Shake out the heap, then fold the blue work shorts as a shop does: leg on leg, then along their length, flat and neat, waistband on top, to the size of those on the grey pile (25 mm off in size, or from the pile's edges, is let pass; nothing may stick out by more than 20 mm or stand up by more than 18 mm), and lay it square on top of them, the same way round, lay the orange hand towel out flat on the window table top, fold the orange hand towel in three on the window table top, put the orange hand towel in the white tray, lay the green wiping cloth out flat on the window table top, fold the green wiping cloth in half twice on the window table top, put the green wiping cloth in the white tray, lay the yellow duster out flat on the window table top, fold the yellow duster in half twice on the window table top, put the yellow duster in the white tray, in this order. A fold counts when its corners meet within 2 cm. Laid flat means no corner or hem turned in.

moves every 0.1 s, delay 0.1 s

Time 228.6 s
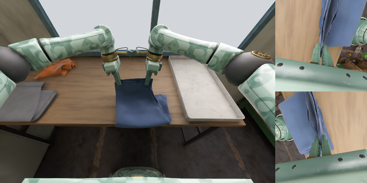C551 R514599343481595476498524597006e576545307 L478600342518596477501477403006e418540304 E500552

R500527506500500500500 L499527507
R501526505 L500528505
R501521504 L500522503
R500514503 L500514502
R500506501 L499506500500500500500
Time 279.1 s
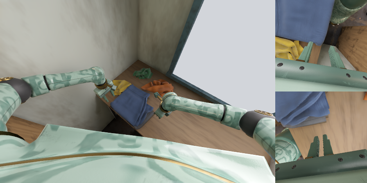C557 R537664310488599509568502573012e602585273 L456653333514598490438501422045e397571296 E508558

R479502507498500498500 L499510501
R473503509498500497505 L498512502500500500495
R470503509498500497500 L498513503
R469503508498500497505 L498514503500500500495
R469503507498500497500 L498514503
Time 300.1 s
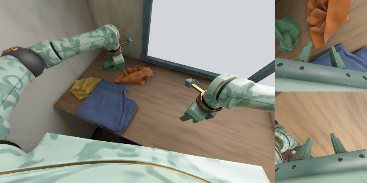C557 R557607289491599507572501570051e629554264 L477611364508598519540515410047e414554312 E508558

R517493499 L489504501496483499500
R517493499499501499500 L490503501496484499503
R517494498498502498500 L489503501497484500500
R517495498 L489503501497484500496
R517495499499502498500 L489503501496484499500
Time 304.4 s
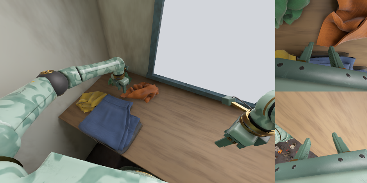C549 R583602279499600501581501558060e639545233 L475637367500600501576501435042e427565315 E512550

L501519500
L500516501
L500512501
L500509500
hold
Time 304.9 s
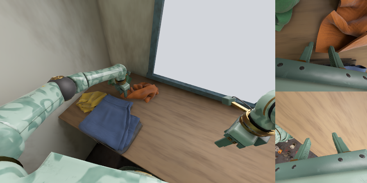C549 R583602279499600501581501558060e639545233 L476647367500600501572501431042e432569313 E512550

L500501499
hold
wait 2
L500501500
L500502500
hold
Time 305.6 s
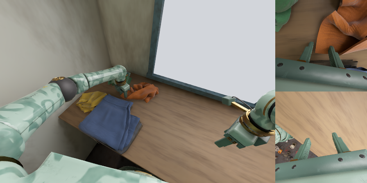C549 R583602279499600501581501558060e639545233 L476648367500600501573501431042e432570313 E512550

hold
L500502499
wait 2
L500503500
hold
L500502499
L500502500500500501500
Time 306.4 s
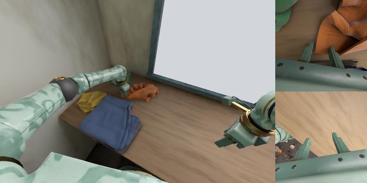C549 R583602279499600501581501558060e639545234 L476648367500600501573501431042e433570314 E512550

hold
hold
L500502499500500500493
hold
hold
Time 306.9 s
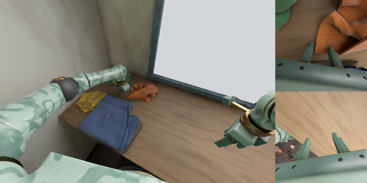C549 R583602279499600501581501558060e639545233 L476648367500600500572500431036e433570313 E512550

hold
hold
L499503500
hold
L499502500
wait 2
L499503500501500501490
L499502500501500501490
hold
L498503501500500501503
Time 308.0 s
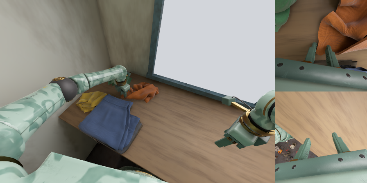C549 R583602279498600501581501558060e639545233 L476648367500600501572501431026e433570313 E512550

L498503500500500500495
hold
L499502500
hold
L499503500500500501492
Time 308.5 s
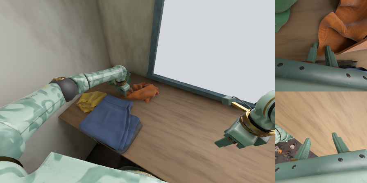C549 R583602279499600501581501558060e639545233 L476648367500600501572500431022e433570313 E512550

hold
L498502500500500501494
hold
L498503500500500501497
hold
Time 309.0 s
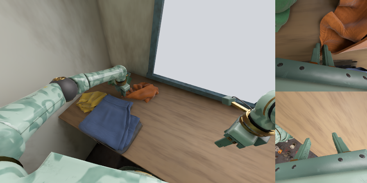C549 R583602279498600501581501558060e639545233 L476648367500600500572501431005e433570313 E512550

L498502500
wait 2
L499503500501500500490
hold
L498502500
hold
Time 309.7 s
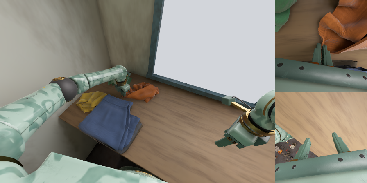C549 R583602279499600501581501558060e639545234 L476648367500600501572501431004e433570314 E512550

hold
L499503500
hold
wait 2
L501496501
L502491501
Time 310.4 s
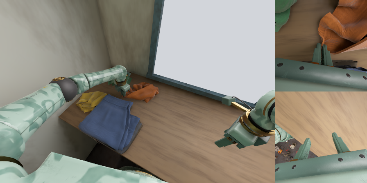C549 R583602279499600501581501558060e639545233 L476648367500600501572501431004e433570313 E512550

L503483502500500501500
L504477502
L506473502
L508474501
L509475500
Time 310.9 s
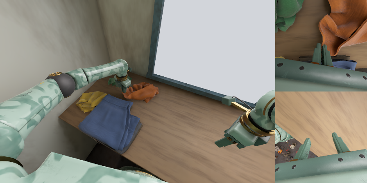C549 R583601279499600501581501558060e639545233 L478637368499600501572502431004e432566315 E512550

L511476498
L512476499
L512477499
L510481499
L507486498
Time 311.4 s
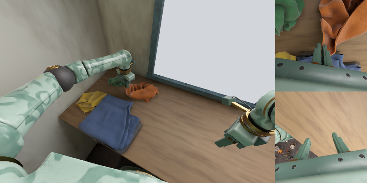C549 R583602279499600501581501558060e639545233 L484625368499600501572502431004e433560317 E512550

L504492499
hold
hold
hold
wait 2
R503505500501498502504 L503495498500499500500
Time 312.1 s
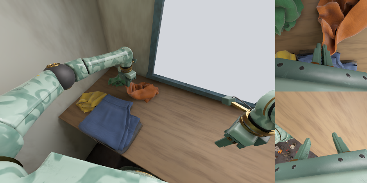C549 R583602279499600501581501558060e639545233 L486622367499600501572502431004e434559318 E512550

R506511501503496504500 L507488496
R511519500505494507500 L512480496500499500500
R515524499506492510503 L516474496500498500500
R516527498507491511500 L519471495500497501500
R516528499507491511500 L521470494500497500500
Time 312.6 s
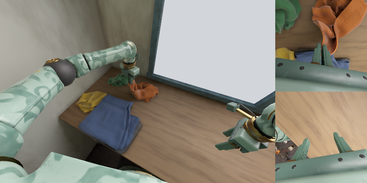C549 R589611279486599507574506567067e640545223 L491613366499600501574502433004e436555319 E512550

R516529498507491510500 L520471493500497500500
R516527496507491510503 L517472492500497500500
R513519496506494507500 L515470490500496500500
R508511498504496505500 L514467488501494499500
R504505499 L514464487502493499500
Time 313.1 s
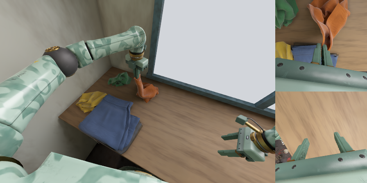C549 R596624278469594514563509577070e640542212 L501597362499600502578502438004e441546321 E512550

L513463486502492498500
L512464484502492498500
L510465483502492499500
L511465482502491499500
L511466483501492498500
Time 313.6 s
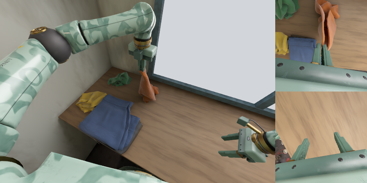C549 R597625278467593514562510578070e640542212 L508578354500600507587503450004e441533322 E512550

L509473486501494498500
L505480490501495499500
L502489495
hold
L500499500
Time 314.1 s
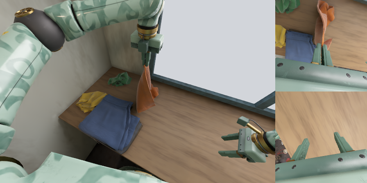C549 R597625278467593514562510578070e640541212 L511568348502600508591502458004e442523321 E512550

hold
hold
hold
hold
hold
